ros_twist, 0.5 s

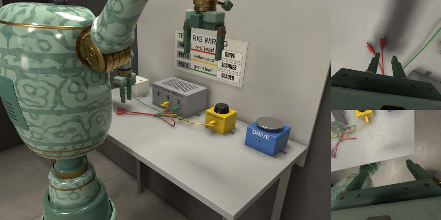R 307 -361 391, 0 0 -100, 0 -100 0, 110. L 382 148 64, 0 -1 -100, 97 23 0, 34. Base. Camera -356 -888 584, 63 65 -42, 72 -69 1

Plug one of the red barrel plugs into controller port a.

right_twist: {linear: {x: 0.000, y: 0.000, z: 0.000}, angular: {x: 0.00, y: 0.00, z: 0.00}}
right_gripper: {position: 0.110}
left_twist: {linear: {x: -0.018, y: 0.028, z: -0.028}, angular: {x: 0.01, y: 0.00, z: 0.38}}
left_gripper: {position: 0.034}
cmd_vel: {linear: {x: 0.000, y: 0.000}, angular: {z: 0.000}}
